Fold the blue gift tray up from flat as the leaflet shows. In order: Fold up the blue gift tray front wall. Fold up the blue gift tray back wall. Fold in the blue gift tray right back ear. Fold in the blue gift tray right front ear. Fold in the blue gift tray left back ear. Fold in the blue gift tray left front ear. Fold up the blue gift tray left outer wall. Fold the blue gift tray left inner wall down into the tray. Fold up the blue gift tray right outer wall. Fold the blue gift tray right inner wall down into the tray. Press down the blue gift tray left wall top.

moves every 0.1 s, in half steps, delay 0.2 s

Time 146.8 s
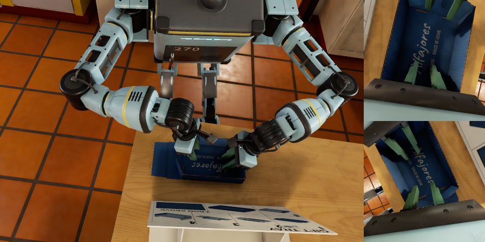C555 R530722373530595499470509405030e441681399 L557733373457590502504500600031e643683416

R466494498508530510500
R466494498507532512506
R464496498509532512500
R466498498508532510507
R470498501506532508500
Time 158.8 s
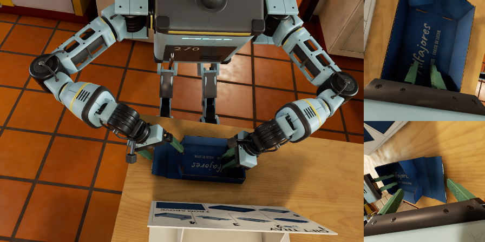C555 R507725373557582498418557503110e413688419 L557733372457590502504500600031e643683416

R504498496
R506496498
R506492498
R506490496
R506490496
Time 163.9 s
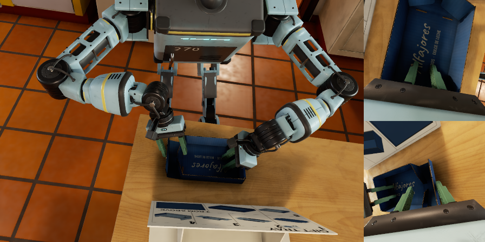C555 R513723372530587462406534503058e422683410 L557733372457590502504500600031e643683416

R486508497483506513491
R488506497490504510500
R492504498494502506500
hold
R498502498
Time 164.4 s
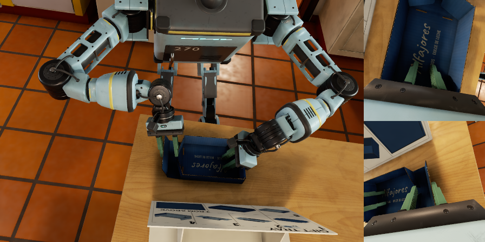C555 R509725372518583448403523504036e423683409 L557733372457590502504500600031e643683416

hold
R500502498500500500497
hold
hold
hold
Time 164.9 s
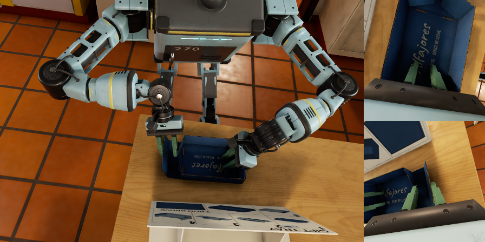C555 R509725372517583447403523503033e423683409 L557733372457590502504500600031e643683416

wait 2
R500504496500500502500
R498506496
R498508496498500504500
R498510496496500504500
R500510496496500504500
R498512496496502504500
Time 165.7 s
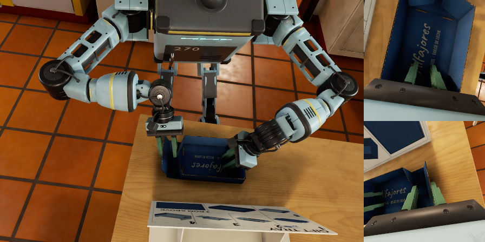C555 R509726371516583446402521503033e423683409 L557733372457590502504500600031e643683416

R498514496496502504500
R500514498498500504500
R502514498
R502512498500500502500
R504512498
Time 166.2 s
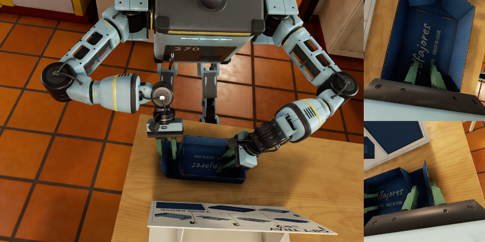C555 R508729371513581443402518503033e424685408 L557733372457590502504500600031e643683416

R508508498
R508504496
R510502496
R510502496
R510502496
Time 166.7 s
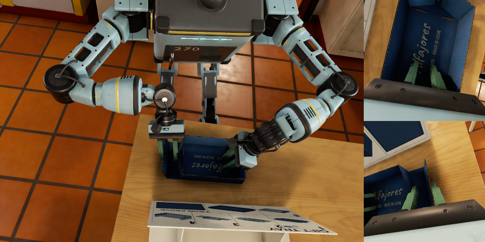C555 R510731371512581442401517503033e426686408 L557733372457590502504500600031e643683416

R508502496
R508502496
R508502498
R508500498
R508498500500500502500e508492492
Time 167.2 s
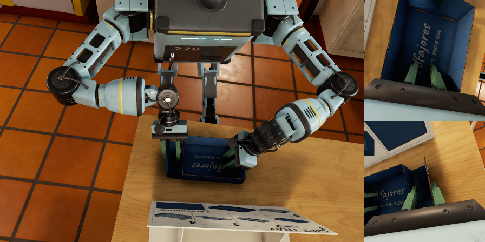C555 R512731371512581442401517503033e428687406 L557733372457590502504500600031e643683416

R508496498
R508496498500498504500
R508496498500498504500
R510494498502498504500
R510494498502500504500
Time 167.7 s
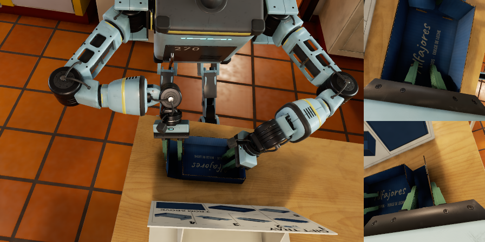C555 R513730371510581442401514504034e430686405 L557733372457590502504500600031e643683416

R510496498500500504500
R510496498500498504500
R512494499502498502500
R512496499
R510498498502498500500
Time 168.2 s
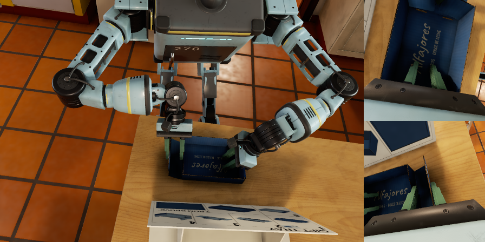C555 R514728371505581442400509504034e434684403 L557733372457590502504500600031e643683416

R508500498500498500500
hold
hold
R504502498
hold
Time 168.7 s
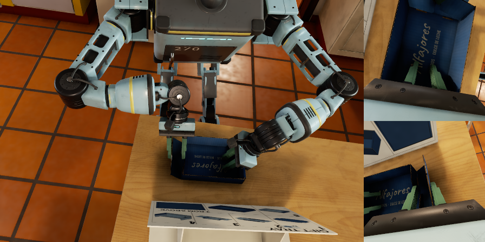C555 R515727371504581442400508503033e436683402 L557733372457590502504500600031e643683416

R504502498504500496504
R506500498506498492500
R508498498511498486500
R512498499515496483500
R514498501517496481500
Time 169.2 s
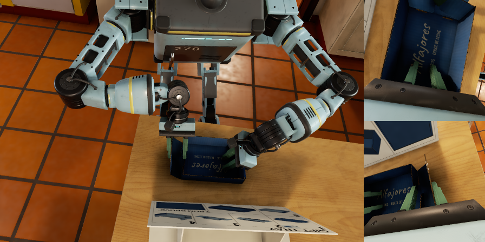C555 R516726371506583444401510503038e435684402 L557733372457590502504500600031e643683416

R512496501517496479506
R512496501517494477500
R512494499519494477504
R512494499517494479500e481498511
R512492499517494479504
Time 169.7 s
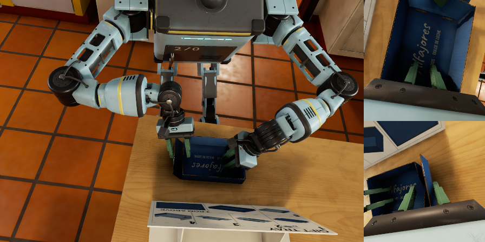C555 R519725372523587457404527503044e430685405 L557733372457590502504500600031e643683416

R512492499517492477500
R510494498515492479503
R510494498513492479500
R510494498513492479500
R510494498513492479500
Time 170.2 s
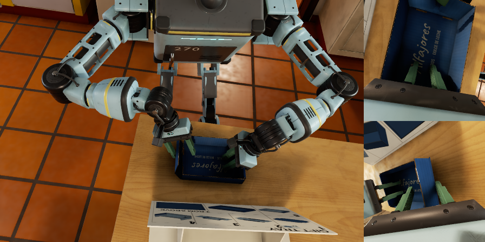C555 R522723372542587473411545503055e425686408 L557733372457590502504500600031e643683416

R508494498511492478504
R508492498509492478500
R506494498509494480500
R506496498507494480500
R506496498507492478500
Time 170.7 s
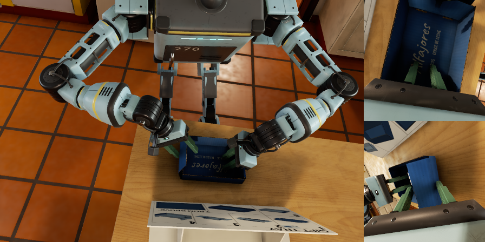C555 R524721372560579487421561502060e422689412 L557733372457590502504500600031e643683416

R506496500507492480500
R504496498505494482505
R504498498503496484500
R502498498503498484497
R500500498501498486500
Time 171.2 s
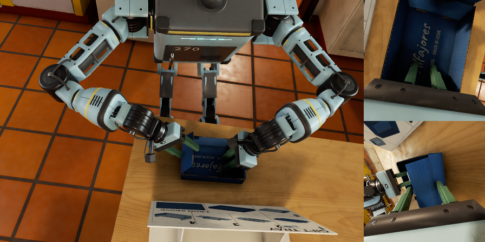C555 R525719373574567496433574502065e420694415 L557733372457590502504500600031e643683416

R502500498501498488500
hold
R504500498500500496500
hold
hold
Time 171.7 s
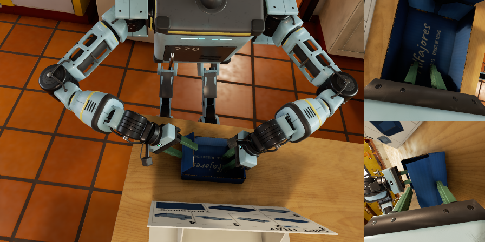C555 R525719373580559498441580502062e418697418 L557733372457590502504500600031e643683416

R504500498500500498500
R504500498500500492500
R502500498499500486500
R500500498499500484500e491512516
R500502498499500484497
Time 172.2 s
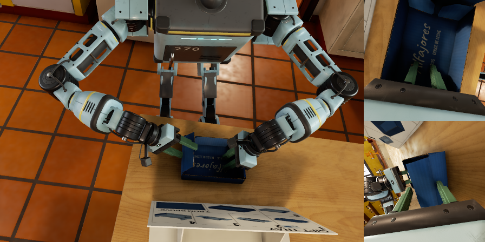C555 R525719373583556497444583502062e418698418 L557733372457590502504500600031e643683416

R500504498501500488507
R502506498500500492504
R502506498
R502506498500500500490
R504504498500500506495
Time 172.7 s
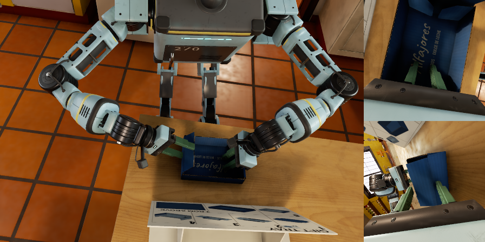C555 R524719373588548497452588502054e416701422 L557733372457590502504500600031e643683416

R506502498499500514500
R506502498501500518500
R504504498501500518500
R504506498501500520500
R502506498501500520500
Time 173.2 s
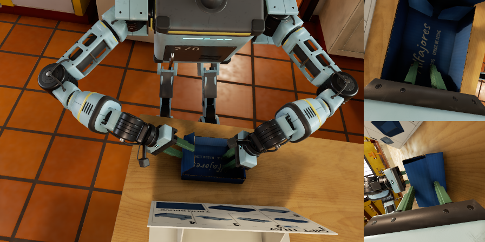C555 R524720373582557497443582502050e417698420 L557733372457590502504500600031e643683416

R502506498501500522500
R502506498503500522497
R500506498503500522507
R498508498501500524500
R498508496501500526500e519472473
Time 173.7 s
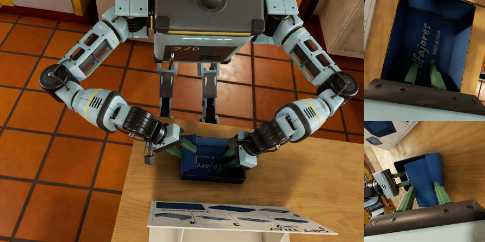C555 R524721373570571497429570503046e420693414 L557733372457590502504500600031e643683416

R498506496503500526500
R500506496503500526500
R500506498501498526500
R500508498501500526500
R500508498503500526497
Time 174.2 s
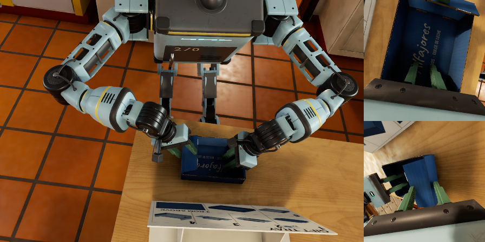C555 R524722373552586498414552503046e426687408 L557733372457590502504500600031e643683416

R500508498503500526500
R500508498501500524500
R500506498501500520500
R500504498501500514500
hold
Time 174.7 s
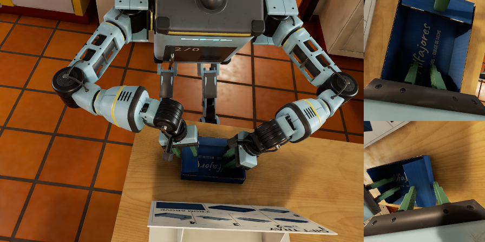C555 R524723373531595499405531503044e435682402 L557733372457590502504500600031e643683416

hold
hold
hold
R498502500500500502500
R496502500500500504500
R494502500502498506500
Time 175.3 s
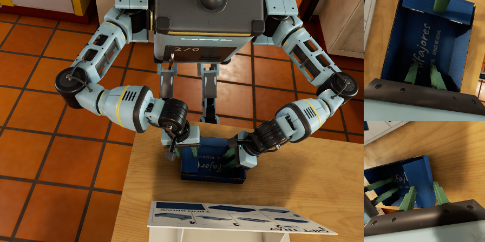C555 R524724373526596499404526503044e438680400 L557733372457590502504500600031e643683416

R492504500502498508496
R492508498502500508500
R494512498500500508500
R496514498500500506500
R498516498502500506497
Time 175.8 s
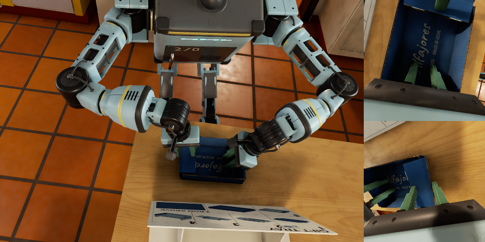C555 R522724373521598499402521503040e439679400 L557733372457590502504500600031e643683416

R498518498502500504507
R496520498502500504500
R496520498500500504496
R494520498500500504500
R494518498502500506493
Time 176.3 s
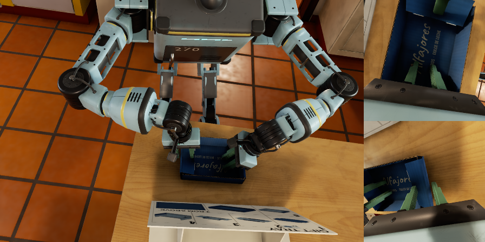C555 R522727373517598499402517503037e440680399 L557733372457590502504500600031e643683416

R494516498502500508500
R494512498502500508490
R494508498502500510500e510488494
R494506498499500512496
R494506498499500514500
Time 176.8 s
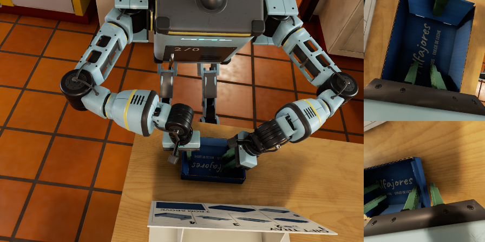C555 R521730373512599500401512503027e441681399 L557733372457590502504500600031e643683416

R492504498501500514500
R492504498501500516500
R492504498501500516500
R490504498501500514500
R490504498501502512500
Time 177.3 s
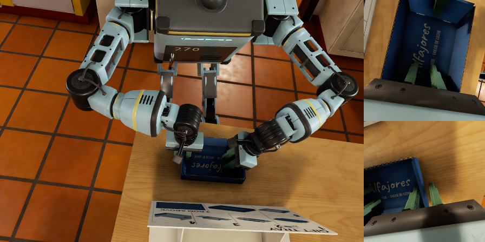C555 R520731373499600500400499502025e446678397 L557733372457590502504500600031e643683416

hold
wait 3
R490506498500500504500
R488504497
R486504497502500504500
R486504497502500504500
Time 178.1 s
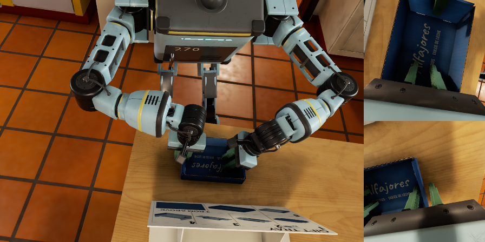C555 R520730373494600500400494503025e449677396 L557733372457590502504500600031e643683416

R486506497
R486506497500500506500
R486506497
R486506497
R498502498500500500500
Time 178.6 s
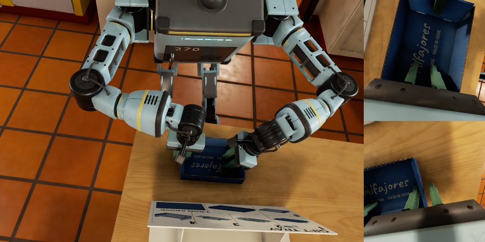C555 R519730373493600500400493503025e449677396 L556733372456590501504500600031e643683416

R500504496500500502500
hold
hold
hold
hold
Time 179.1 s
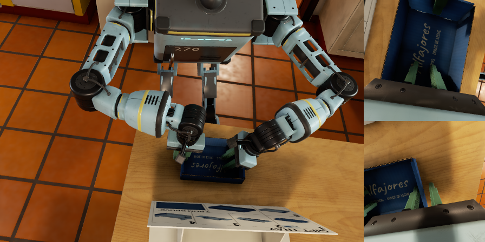C555 R519730373492600500400492503024e449677396 L556733372457590501504500600031e643683416

R498504498502500502500
R498504498504496504500
R498504496504490506500
R496502496506482508500
R494500496505478512505
R494498494507472514500
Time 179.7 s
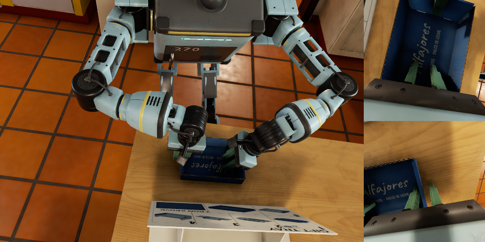C555 R519731373490599501401490499024e451676395 L556733372457590501504500600031e643683416

R496498494507470516507
R496498492505470518500
R498496492505468520507e534470492
R496494492503468520500e534456494
R498494494501470520506e536454496
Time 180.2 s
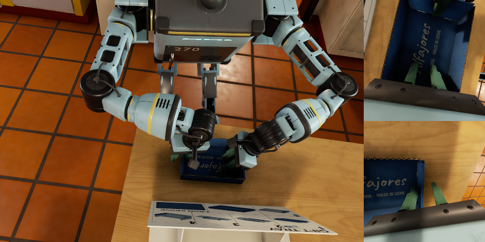C555 R518730372476597502406478474037e457674394 L556733372457590502504500600031e643683416

R498492492501470522500e538452498
R500492492499470522506e542458498
R500488492497472520500
R502488492497472520504e536468502
R504490494495472520500
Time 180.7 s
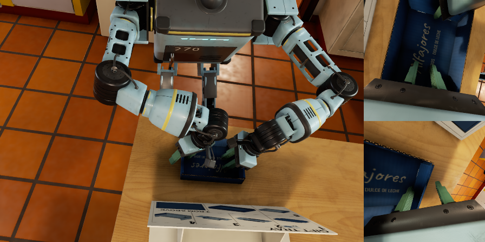C555 R517728370458591493423461450056e467663393 L556733372457590502504500600031e643683416

R508492496493472518500e532470503
R508496496495470514500e530466505
R508500496497468512500 Le498510500
R508502496498466508500e508480504
R508504496500466504500
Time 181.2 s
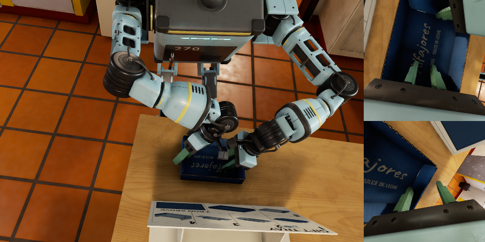C555 R519725369448582477446447434060e476655394 L556733372457590502504500600031e642683416

R508498492500466500500
R506506498502466502500
R506504498502468502500
R506504498502474500500
R504504498500480500500
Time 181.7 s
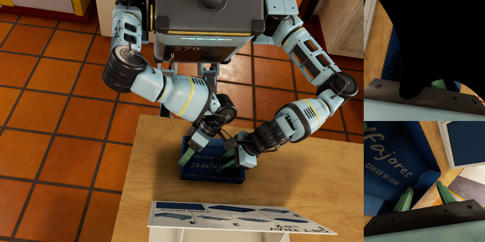C555 R521726369455580460471445422060e475651394 L556733372457590501504500600031e643683416

R504504498500486500500
hold
R500502498
hold
hold
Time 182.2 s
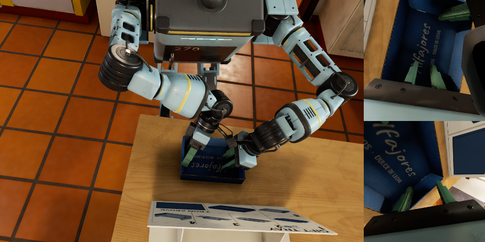C555 R523726369462580454484445418060e473650395 L556733372457590501504500600031e643683416

hold
R500504498
R498508498
R498510498
R498510498
R498510498
R498512498
R498514500502498500500
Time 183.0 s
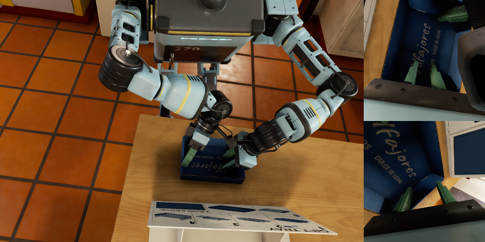C555 R523727369462580454484445418060e473651394 L556733372457590501504500600031e643683416

R498514500
R498516500
R498520498
R498522498
hold
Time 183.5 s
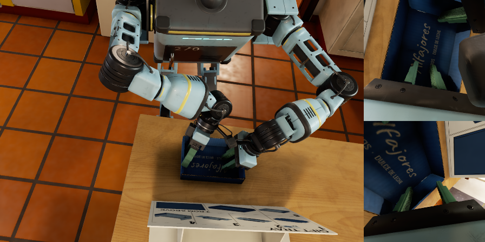C555 R523727369462579452485444419061e473651394 L556733372457590501504500600031e643683416

hold
R498518498 L502526500
R500512498
R500506498
R504498496
R506492496e502490502
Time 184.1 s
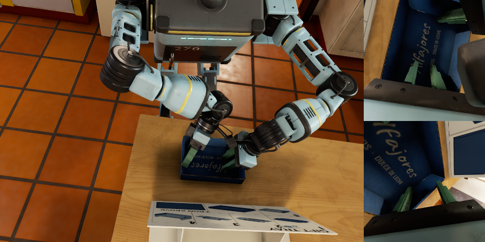C555 R523728369462579452485443419061e474652394 L556733372457590501504500600031e643683416

R508488496 L502524500
R508486496
R508484498
R504478498
R502472500
